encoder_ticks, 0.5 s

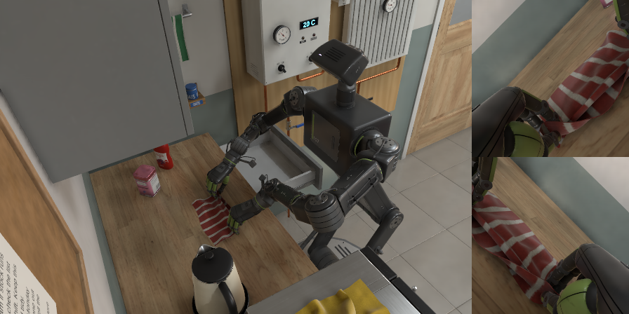R joints 19 45 -32 123 23 -62 33, 483 -187 931, 27 5 -96, 92 28 27, 0, tips 15 44 122, 18 59 125, 4 56 124, -13 52 122, -27 55 110. L joints 91 22 -118 114 22 -67 102, 489 10 933, 26 -4 -97, -93 27 -26, 0, tips 18 -47 121, 26 -59 126, 4 -53 124, -12 -51 122, -28 -53 109. Torso joints 470. Base. Camera 802 875 2002, -29 -73 -62, -90 43 -9
2266,2561,1687,3446,2309,1340,2418,0,15,44,122,18,59,125,4,56,124,-13,52,122,-27,55,110,3083,2304,708,3342,2293,1288,3211,0,18,-47,121,26,-59,126,4,-53,124,-12,-51,122,-28,-53,109,470,0,0,2048

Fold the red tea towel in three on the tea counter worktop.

2325,2563,1680,3427,2419,1263,2396,0,20,69,108,19,39,117,5,49,121,-13,52,122,-27,54,110,3113,2318,723,3327,2421,1357,3152,0,19,-71,107,20,-39,117,4,-47,120,-12,-52,122,-28,-53,109,468,0,0,2048
